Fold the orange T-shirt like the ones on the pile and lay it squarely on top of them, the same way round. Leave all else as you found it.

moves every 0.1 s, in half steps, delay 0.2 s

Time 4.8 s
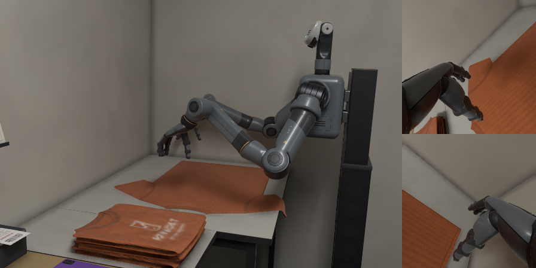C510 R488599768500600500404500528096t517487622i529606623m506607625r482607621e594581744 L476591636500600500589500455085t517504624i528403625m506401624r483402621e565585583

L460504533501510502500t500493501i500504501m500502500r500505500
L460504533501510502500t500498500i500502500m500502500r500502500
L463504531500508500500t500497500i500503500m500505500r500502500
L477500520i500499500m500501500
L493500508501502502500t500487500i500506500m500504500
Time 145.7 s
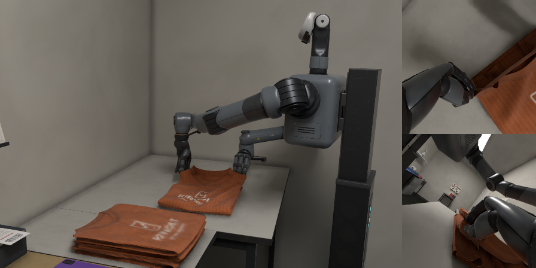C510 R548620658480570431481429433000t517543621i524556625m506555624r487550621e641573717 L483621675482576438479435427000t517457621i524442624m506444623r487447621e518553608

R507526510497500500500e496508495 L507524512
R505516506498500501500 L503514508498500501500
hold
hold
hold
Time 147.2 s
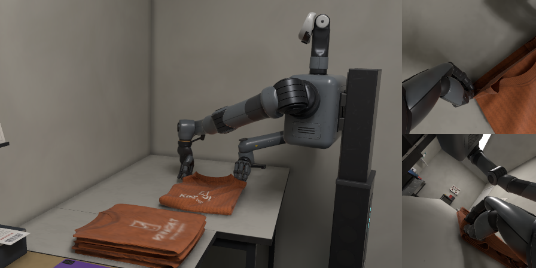C510 R548627661480568430481427434000t517543621i524556625m506555624r487550621e638576716 L486627677481573435480432429000t517457621i524442624m506444623r487447621e524554615

hold
hold
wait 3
Rt502513495i499489496r500501500 Lt502490496i499510497m500503499
Rt501505498i500494497m500499499r500504500 L501498502498500501500t502492497i499508497m500502499
R501498502t500496501i500501499m500503500r499508500 Lt501496499i500506498m500501500r500498500
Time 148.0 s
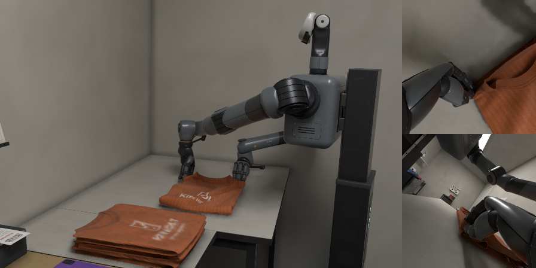C510 R547628662480568430481427434000t517543621i524556625m506555624r487551621e637576716 L487628677481573435480432429000t517457621i524442624m506444623r487447621e524554614

R500498503t500492502i500503500m500505501r499508500 Lt500504501i500500499m500497501r499494500
R500498503t500489502i500505500m500506501r499507500 L501498502t500510502i500496500m500494501r499492500
R500498503 L502498503t500510502m500496501
R502498503i500504500m500503500r500504500 L501498504t500509501i501494501m500495500r499494500
R504498505t500497500m500502500 L501498504i500497501m500497500
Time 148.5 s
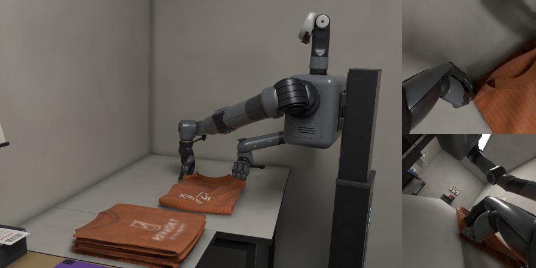C510 R547627662480568430481427434012t517533623i525561624m506561625r486561621e637576716 L487627677481573434480431430009t517465623i525440624m506439624r486440621e525554615

R502496506i500502500m500502500r500503500 L501496504t500504500i500497500m500496500r500496500
R503496508t500497500i500502500m500503500r500503500 L502494506502500499500i500498500
R507494512503500500500r500502500 L502492509506500498500t500503500i500497500m500498500r500498500
R508490517506500498500t500498500i500502500m500502500r500502500 L501490512509500498500m500498500r500498500
R507488515508500497500 L499488508510500497500i500498500
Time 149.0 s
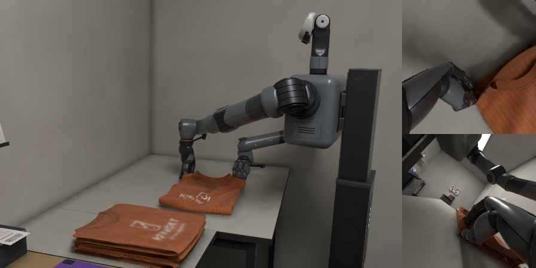C510 R548626665480569430481427434019t517529623i525564624m506565624r486565621e639575717 L488626680482574436480433429020t517471623i525435625m506435625r486435621e526553616

R504486512509500498500t500498500i500502500m500502500r500502500 L499486506512500496500t500502500m500498500r500498500
R504482509510500497500r500501500 L498484504515500496500i500499500m500499500
R505478506514500495500t500498500i500502500m500502500r500501500 L498480501516500495500i500499500m500499500
R504474505518500494500r500501500 L499474498520500493500i500499500
R502470503522500493500t500498500i500502500m500501500r500502500 L496470498522498493500t500501500i500499500m500499500r500499500
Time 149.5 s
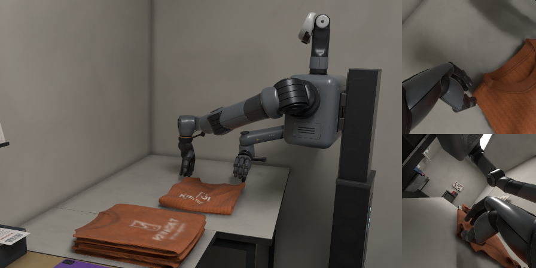C510 R550622668482576437479435427024t517527623i525567624m506567625r486567621e641569721 L487622682484582445477443421025t517474623i525433625m506432625r486432621e519554608

R501466502525500493500m500501500e502448529 L496468498522498493500
R502468499525500493500 L498468497522500493500
R502480499515500496500 L499480498514500495500
R502492499504500499500
L501500502500500500500
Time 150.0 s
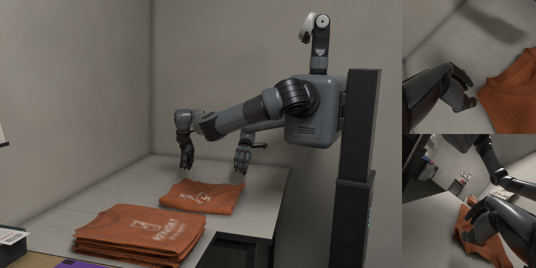C510 R550615669486588454476452416027t516525623i525569624m506569625r485569621e642558727 L487615682489592462475460412026t517475623i525432625m506431625r485431621e512557596

hold
hold
R499500498
hold
R500496500 L500496500e496490498
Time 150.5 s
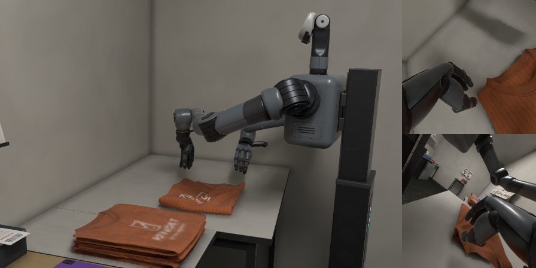C510 R550615669486588454476452416027t516525623i525569624m506569625r485569621e642557727 L487615682489592462475460412026t517475623i525432625m506431625r485431621e512557596

R500486500e500484500 L500484500e496478498
R500470500e500468500 L500468500e499466498
R502456499e500456500 L502456499e499458498
R502446499e501452502 L500446497e499454498
R500446500e501452502 L500446500e499454498
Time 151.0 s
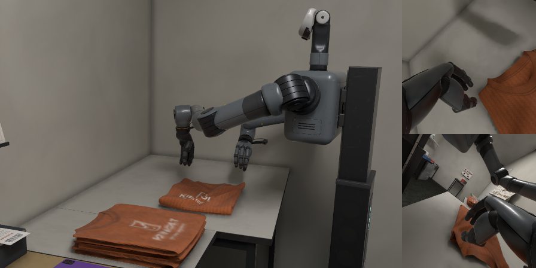C510 R550609669486588454476452416027t516525623i525569624m506569625r485569621e642551727 L487609682489592462475460412026t517475623i525432625m506431625r485431621e512550595

R500456500e500456500 L500456500e500458500
R500460500e500460500 L500460500e500458500
R500462500e500460500 L500462500e500460500
R502460499e500460500 L500460500e500460500
R502462499e500462500 L500462500e500462500
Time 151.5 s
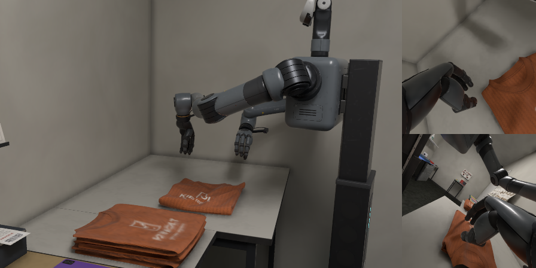C510 R550596669486588454476452416027t516525623i525569624m506569625r485569621e642539727 L487596682489592462475460412026t517475623i525432625m506431625r485431621e511538595

R500470500e499468498 L500470500e503466500
Re498480497 Le503478500
L500498500
hold
R500498500
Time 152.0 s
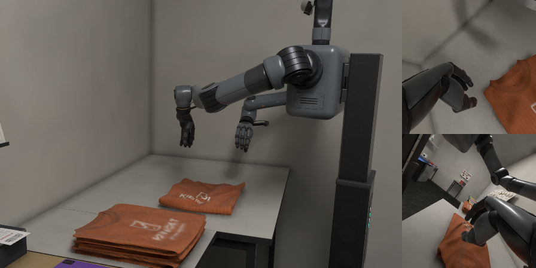C510 R551590669486588454476452416027t516525623i525569624m506569625r485569621e642532727 L487590682489592462475460412026t517475623i525432625m506431625r485431621e512531595

hold
R499500496 L500498497502502499500t500501500i500499500
R489506483499502496500 L499504488503508498500
R477514467498506494500t500499500i500501500m500501500r500501500 L494512479504516499500i500499500m500499500r500499500
R471520459500510493500 L492514473504520499500
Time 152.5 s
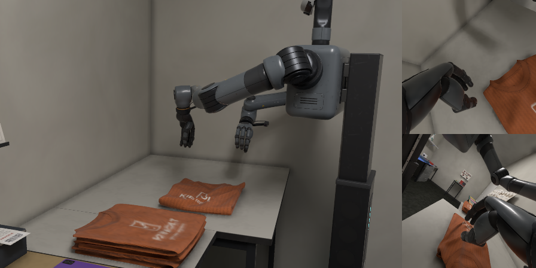C510 R550590667487588453475452416027t516525623i525569624m506569625r485569621e641533727 L487590681489592463472461412027t517475623i526431625m506431625r485431621e511532594

R471520459500510493500t500499500m500501500 L493514470506520498500t500501501i500499500m500499500r500499500
R475518461498512494500m500501500 L494514472505522496500
R479518466498514494500t500499500i500501500m500501500r500501500 L494514472505522496500t500501500i500499500m500499500r500499500
R483518468500516493500 L495514474505520496500
R484518469501516494500t500498500i500501500m500501500r500501500 L494514472505520496500t500501500i500499500m500499500r500499500
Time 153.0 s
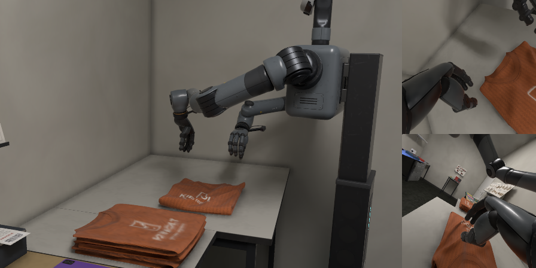C510 R543596657488588453463452420029t516524623i526570624m506570625r485570621e635540724 L485594674484594471454466418030t516476624i526430625m506430625r485430621e510534587

R487518473502520496500e492502499 L493514470505520496500
R488520474504522495500i500501500m500501500r500501500 L491514472505520496500t500501500i500499500m500499500r500499500
R490520477506524491500 L492514473505522496500
R491518479509528488500t501499500i500502500m500501500r500501500 L492514473503522498500t500501500i500499500m500499500r500499500
R491516479510530487500m500501500r500501500 L494514472502520496500
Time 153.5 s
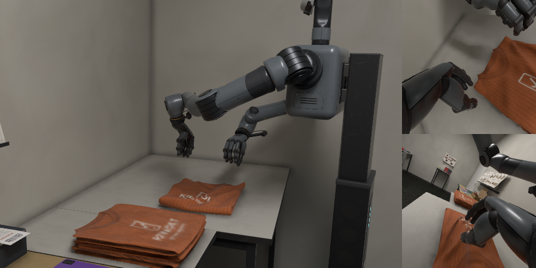C510 R539601649486589457445457428032t516522623i526571624m506571625r485572621e633541724 L483599666481596479438472427032t516477624i526429625m506429625r485428621e509536580

R492514476510530487500t500498500m500502500r500501500 L494514472504520495500t500501500i500499500m500499500r500499500
R493514475511532484500m500501500r500501500 L492514473505520496500
R494514479512534483500i500501500m500501500r500501500 L492514473504520495500t501501500m500499500r500499500
R493516485512534483500 L494514472504520495500
R493516488511534484500t500499500m500501500r500501500 L494514472504520495500t500501500i500499500m500499500r500499500
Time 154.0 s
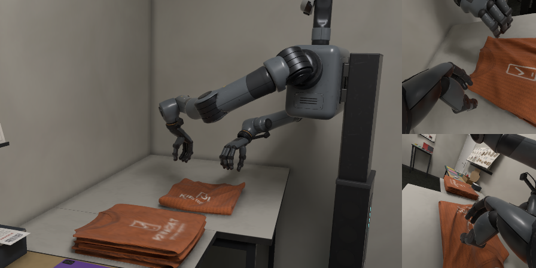C510 R537605644489594469422473444036t517520623i526573624m506573625r485573621e637552715 L481603659482597486424477440034t516479624i526428625m506428625r485427621e509537577

R493516488509532486500 L492516473502520496500t500501500
R494516489507530487500i500501500m500501500r500501500 L491516472502522496500t500501500i500499500m500499500r500499500
R496514491507530487500 L491514472504522495500t500501500
R496512491509528488500t500499500m500501500r500501500e507536434 L492514473502520493500t500501500i500499500m500499500
R496510491510528490500 L492514473501520494500t500501500
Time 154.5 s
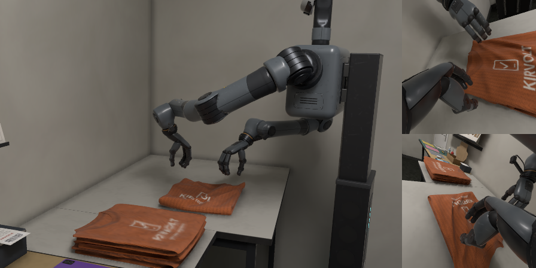C510 R535610641495597478406488468038t517520623i526574624m506574625r485574621e641565698 L479607652484598493412482456037t517480624i526426625m506426625r485426621e509538575

R496510491511526489500i500501500r500501500 L493514475502520496500t500501500i500499500m500499500r500499500
R497510490513526490500 L491514474502520496500t500501500
R497512492513526490500t500499500 L492516473501522494500t500502500i500499500m500499500r500499500
R497510492513524490500 L492514473501522494500t500501500
R497508492514522489500m500501499r500501500 L492514473501520494500t500501500i500499500m500499500r500499500
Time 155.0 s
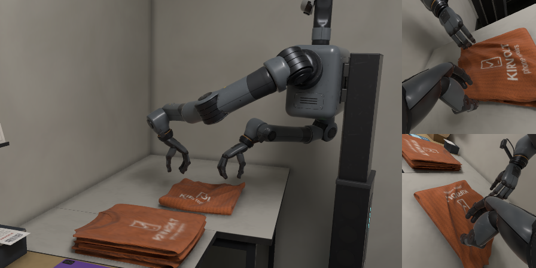C510 R534613639500599488400499493040t517519623i526575624m506575625r485575621e641572682 L477611645488599497404487474039t517481624i526425625m506425625r485425621e509538576

R495506494514522489500m500501499 L492514473501520494500
R496506495513522490500m500501500 L493516475501520494500
R499504498511514494500 L495510484499514496500
hold
R500500500 L500498500
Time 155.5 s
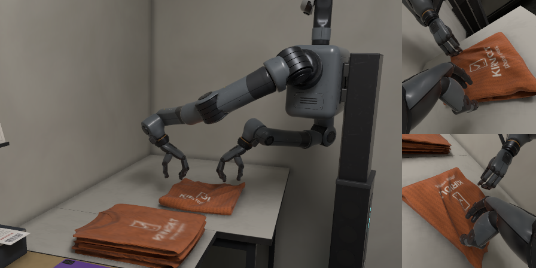C510 R533615638508600499401508513041t517518623i526575624m506576624r485576621e636575672 L475615638493600500401493491041t517482624i526424625m506424625r485424621e510538578

R502500499500500500500
hold
R500500500 B500500492
B500500476
L500500503 B500500457
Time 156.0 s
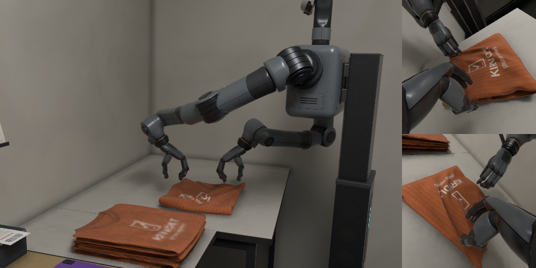C510 R533615638508600499401508514041t517518623i526575624m506576624r485576621e636575672 L475615639493600499401493492041t517482624i526424625m506424625r485424621e509537579

L502500506 B500500444
R504500505 B500500440
L502498503 B500500444
B500500456
L499500496 B500500474
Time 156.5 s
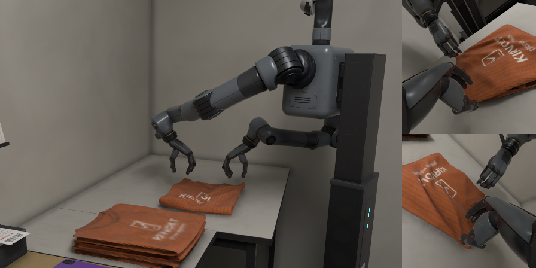C510 R542615654507600498406508532041t517518623i526575624m506576624r485576621e649575667 L485615666493600501401493511041t517482624i526424625m506424625r485424621e507537601

hold
R498500497 L496500495
L498500497
hold
hold
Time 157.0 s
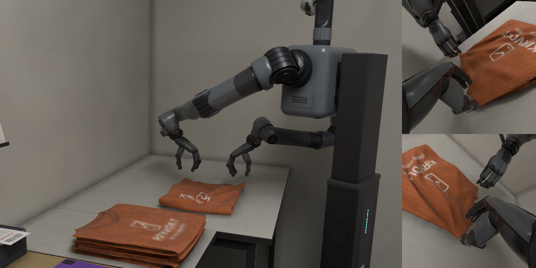C510 R544615657507600497407508537041t517518623i526575624m506576624r485576621e652575665 L487615671493600501401493515041t517482624i526424625m506424625r485424621e507537605

hold
hold
hold
R496512501t500498500i500502500m500501500r500501500 L500516500t500502500i500499500m500499500r500499500
R495526504r500502500 L503530500i500498500m500498500r500498500
R495530504 L504534502t500502500
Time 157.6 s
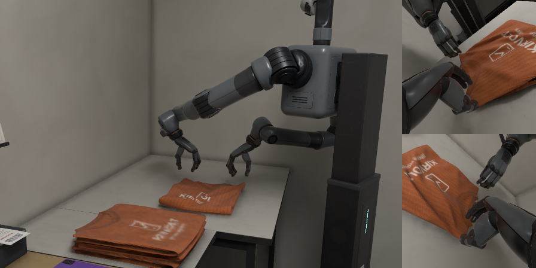C510 R544615657507600497407508536041t517518623i526575624m506576624r485576621e651575666 L487615671493600501401492515041t517482624i526424625m506424625r485424621e507538606

R495528504t500498500i500501500m500501500 L503532500
R494526502 L503528500
R496524501 L502526499
R498522501 L502522499
R498518501 L502520499
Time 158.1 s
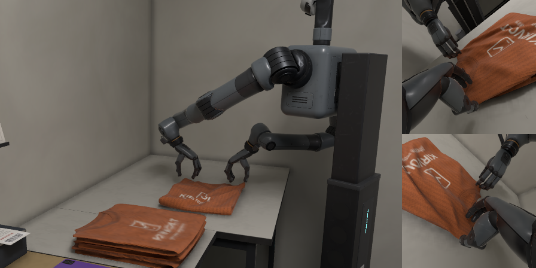C510 R542623658507600497407508536045t516516623i526577624m506578624r485578621e650576666 L488624671493600501401493515045t517484624i526423625m506422625r485422621e511540611

R498512501 L500512500
hold
hold
hold
hold
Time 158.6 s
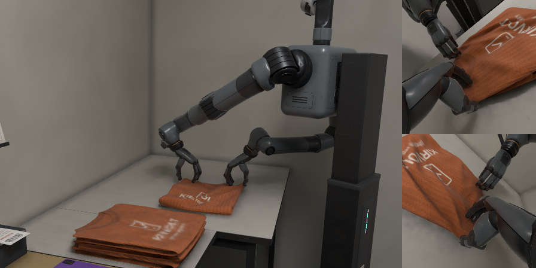C510 R542626658507600497407508536046t516515623i526577624m506578624r485578621e650576666 L488627671493600501401492515045t517484624i526423625m506422625r485422621e513540614

R500502500 L500502500
R500510500 L500510500
R500518500 L502518499
R500518500 L503516500
R502514499 L500512500
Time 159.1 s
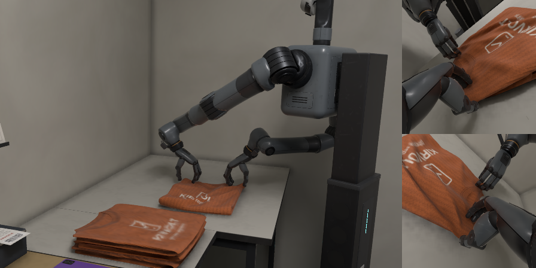C510 R542627658507600497407508536046t516515623i526577624m506578624r485578621e650576665 L488629671493600501401493515045t517484624i526423625m506422625r485422621e515540616

R503510500 L498508501
R503508500
hold
Ri500501501 Lm500499500
L498506501
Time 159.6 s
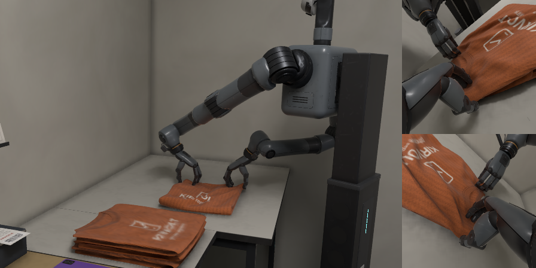C510 R541629658506600498407507536045t516515623i526577624m506578624r485578621e650576665 L488631671493600501401493515045t517484624i526423625m506423625r485422621e518539620

Ri500502501
hold
Rm500501500 Li500499500
Ri500502500
hold
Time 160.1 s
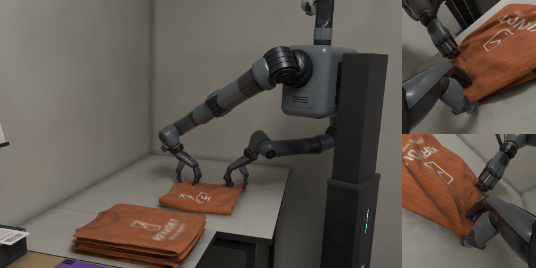C510 R541629658506600498407506536045t516515623i526577625m506578624r485578621e650576665 L488631671493600501401493515045t517484624i526422625m506422624r485422621e518539621

Ri500503500m500501501
L500506500m500499501
hold
L498506501
hold
Lm500498500
R502508499m500501500
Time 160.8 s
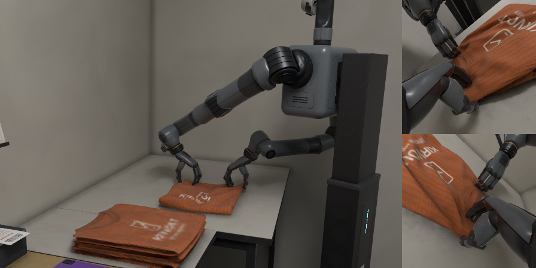C510 R541629658506600498407506536046t516515623i526578625m506578625r485578621e650576665 L488631671493600501401493515045t517484624i526422625m506423625r485422621e519539622

R504508495 L501506494 B502500499
R507508490 L504506489m500498501 B505500497
R509508486 L505506484501498502500 B507500494
R512508483 L509506478 B510500491
R516508478499498496500 L513506475500498500500 B512500489
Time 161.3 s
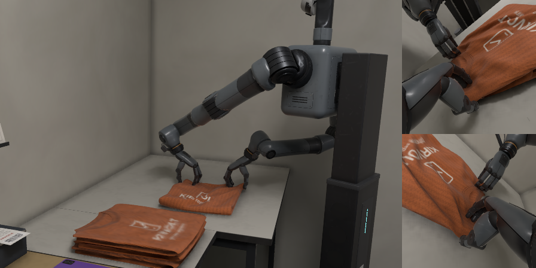C510 R542629658506600498407506537046t516515623i526578625m506579625r485578621e650576665 L488631671493600501402492516045t517484624i526422625m506422624r485422621e512542614

R517508477499496496500 L515506473 B513500488
R517508477m500499500 L514506472500496500500 B514500488
R517508477499496498500 L511506469 B514500488
R515508476 L509506468500496500500 B512500489
R510508480500498497500 L505506471500496500500 B510500491
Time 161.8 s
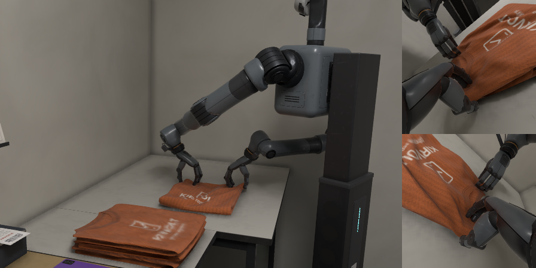C510 R542629658506600497408507538047t516515623i526579625m506579625r485578621e651575666 L489631673492600501402492517045t517484624i526422625m506422624r485422621e502546608

R508508484500496497500 L503506475500494500500 B508500494
R504508489i500501500 L500506480m500499501 B505500496
R502506493499498496500i500501501 L497506487i500501500
R499506496 L494506489500498503500
R499508496500498497500 L493506488500496503500
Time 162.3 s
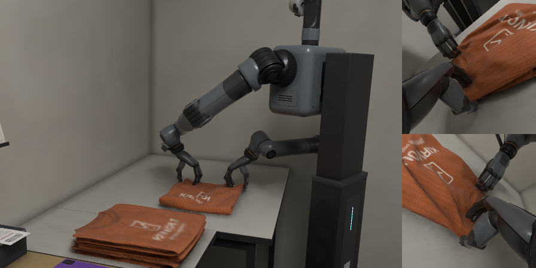C510 R542629659506600497408507538046t516515623i526578624m506578625r485578621e650575666 L489631673493600501402493517046t517484624i526422625m506421625r485422621e498547605

R499508496m500500499 L494506489
hold
Ri500502500
R500508497m500500501
Lm500500501
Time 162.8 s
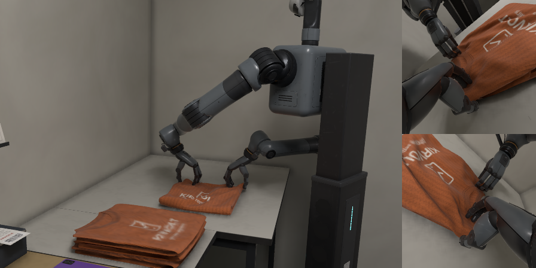C510 R542629658506600498407507537045t516515623i526577625m506578624r485578621e650575666 L489631672492600501401492515046t517484624i526422625m506421625r485422621e497547603

Ri500502500 Lm500501500
Lm500500499
R497500500500500500500m500501500 L497502500500500500500m500500499
hold
Ri500503500 Lm500500501
R500502500
hold
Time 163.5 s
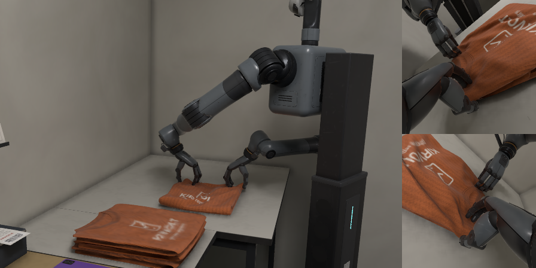C510 R541629658506600498407506537046t516515623i526578625m506578625r485578621e650575666 L488631672493600502401493515046t517484624i526422625m506421624r485422621e498547603

Rt500499501i500504500m500502500r500502500 L500502500t500502500i500499500m500499500r500498500
R500506500502500503500m500501500 L498504501499500496500
R503508500504500509500m500501500 L497508500497500490500m500498500
R504508499505500514500 L496508501497500487500
R504508499505500514500 L496506501497500487500i500499501
R504508499505500514500 L497506500497500487500
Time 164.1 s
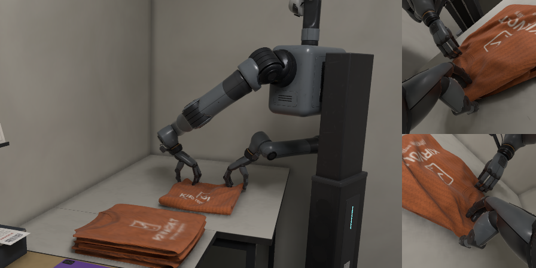C510 R541629658501600500407501537048t516514624i527579625m506579625r484580621e653575666 L488631672498600501401498515048t516486624i526422625m506421624r485421621e499547607

R502510499505500514500 L497506500497500487500
R502508499504500509500 L497506500498500491500
hold
Li500499499
Rt501500499 L502506499
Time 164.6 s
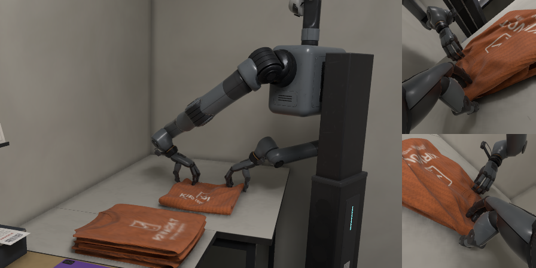C510 R542630658490599504408489537049t516514624i527580625m506579625r484580621e657574666 L488632672509600499401509515048t517486624i526421625m506420624r485421621e500546614

R498506501 Li500498499
Ri500501500
R498506501 Li500499500
hold
R500506500
Lt501500500m500499501
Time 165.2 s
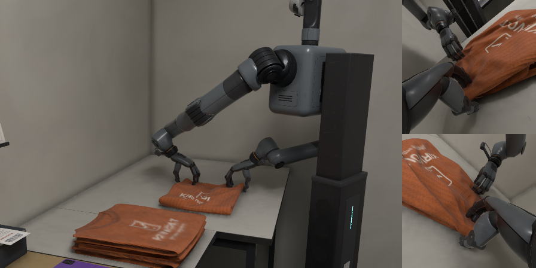C510 R542630658490599504408489537048t517514624i527580624m506579624r484580621e656574666 L488632672508600499401508515049t517486623i527420625m506421625r485421621e500546613

Rt500500501 Li500500501
Ri500501501
Rm500501500
Rt500502500i500498500m500498500r500498500 Lt500497500i500502500m500502500r500502500
R498508501500500500500t500505500i500497500r501494500 L502506499t500496500i500503500r501506500
R497506502t500512498i500494499m500496499 L504506499499500498500t501490499i500505499m500503499r501506500
R495506504500500500500t501521496i499489498m500494499r500495500 L506506498t501482498i499510499m500505499r500505500
R494506502501500502500t502524494i499485498m500492499r500496500 L506506498500500497500t501482497i499510498m500506499r500503500
R497506502501500502500i499487498m500492499r500496500 L503504498t502479495i499514497m500508499r500504500
R498506501501500502500t501509498i499490498m500494499r500495500 L503504498499500498500t501485496i499513497m500508499r500505500
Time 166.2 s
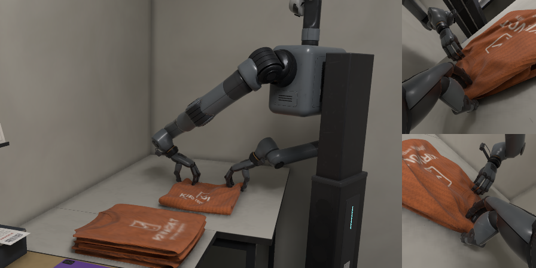C510 R541631658489599505408488537027t517530621i526573624m506574624r485573621e656574666 L489632672509600499402509515031t517474622i526427625m506425624r485427621e501547613

R497506502501500502500t500501501i499494499m500495500r501494500 L504504499499500498500t501492498r501506500
R497506502501500502500t499498502i500496500r500495500 L504504499499500498500t500499501i500504500m500505500r500506500
R497506502501500502500t500498501r500496500 L504504499500500497500t500502501r500505500
R497506502500500503500i500497500m500498500r500496500 L504506499500500497500t500501501m500503500r500504500
R495508504501500504500 L504506499499500496500i500502500m500503500r500503500
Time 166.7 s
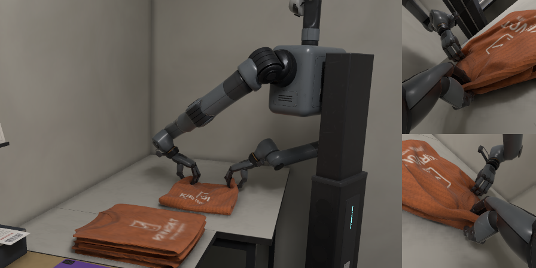C510 R540631658486599506408485537011t518537621i525564623m506566623r486565621e656574666 L490632671511599499402511515008t518461620i525438623m506434623r486435621e501547613

R495506504502500503500t500502500i500498500 L504506499t500498500i500502500m500503500r500503500
R495506504502500503500t501509498i500495499m500497500r500499500 L504506499499500496500t500494499i500504500m500503500
R495506504502500506500t501513496i499493498m500496499r500499500 L504506499499500496500t501491497i500505499m500504499
R495506504t502516494i499491497m500495499r500498500 L506506501498500494500t502486495i499508498m500505499r500502500
R495506504502500503500t502515494i499491497m500495499r500498500 L507504500498500494500t502485494i499509497m500506499
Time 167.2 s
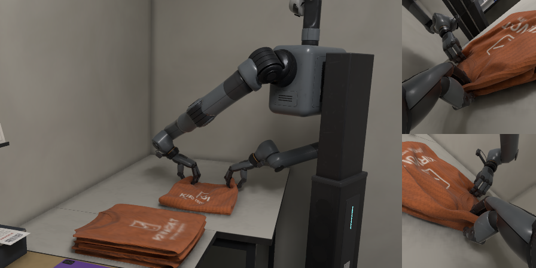C510 R538631659481598507409480536007t518538621i525561623m506563623r486562621e656574665 L491632671515599498402515515007t518462621i525440623m506437623r486440621e502547615

Rt502515494i499491497r500498500 L507504500498500494500t502485494i499510497r500502500
R495506504i499490497m500495499r500498500 L504506499499500496500t502484494m500505499r500502500
Rt502516494 L503506500500500497500i499511496m500505498
Ri499490497m500494498r500498500 Lt502483493m500506498r500502500
R500504503t502517493i499489497 Lt502483493i499512496
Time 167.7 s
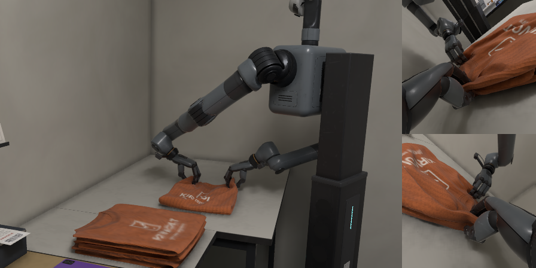C510 R537631659479597509409477536004t517540621i525559623m506561623r486559621e656574665 L492632671519598498403519515003t518461621i525441623m506440623r486442621e503547618

hold
R500506503m500494498r500499500
Rt502518493i499489496 Lt502482493m500506498r500501499
R500508503m500493498 L502506499
Ri499488496r500499500 Lr500501500
R500506503 Li499513496r500501500
Rt502519492r500499500 Lm500507498r500502500
Rm500493498 Lt502481492i499513495
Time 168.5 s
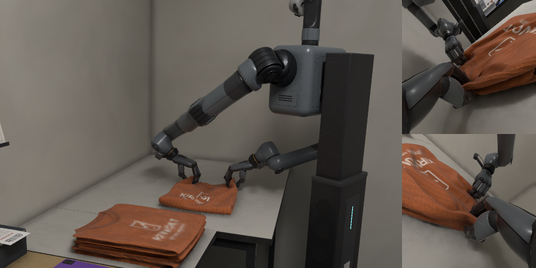C510 R537630659479597509410477536003t517540622i525559624m506560624r487556621e656574665 L492632671520598498403520515003t518461621i525441624m506441624r487444621e503547618

Rr500499500 Li499513495
Rm500492497 Lt502480492i499514495m500507497
Ri499487496
R500506503 L500506500r500502500
R500500503t502520492i499487495 L500498500499500498500
R500492503r500499500 L502490499
R498484501 L500484500t502479491m500507497
R499478498t503521491i499487495m500492497 L499476498
R499472496 L498468497500502500500i499515494
